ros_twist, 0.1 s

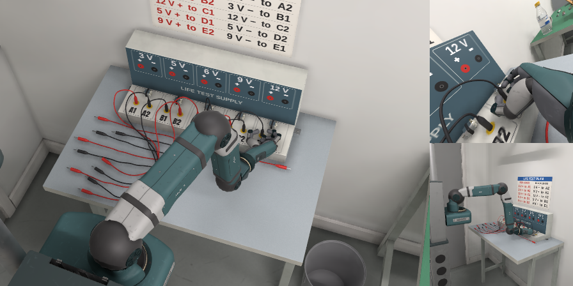R 693 -159 65, 91 34 -23, 35 -94 0, 12, tips 17 28 106, 17 67 108, 7 44 74. Base. Camera -316 -374 1517, 52 20 -83, 36 -93 0

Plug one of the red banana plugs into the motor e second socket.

twist: {linear: {x: 0.000, y: 0.000, z: 0.000}, angular: {x: 0.00, y: 0.00, z: 0.00}}
gripper: {position: 0.013}
thumb: {thumb_x: 0.000, thumb_y: 0.000, thumb_z: 0.000}
index: {index_x: 0.000, index_y: 0.000, index_z: 0.000}
middle: {middle_x: 0.000, middle_y: 0.000, middle_z: 0.000}
cmd_vel: {linear: {x: 0.000, y: 0.000}, angular: {z: 0.00}}
